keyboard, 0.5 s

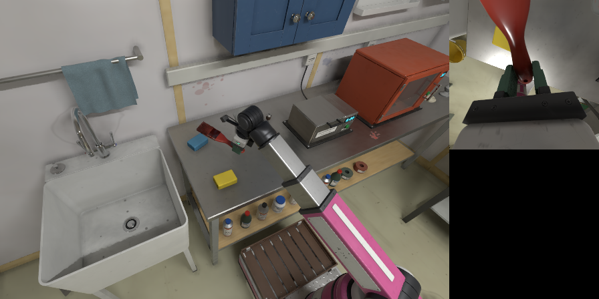R 78 685 622, -13 98 15, 49 -7 87, 30. Camera 1784, 2 75 66, 100 -3 0

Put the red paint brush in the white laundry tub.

> a137 f8 s42 k2 q9 l2 x10
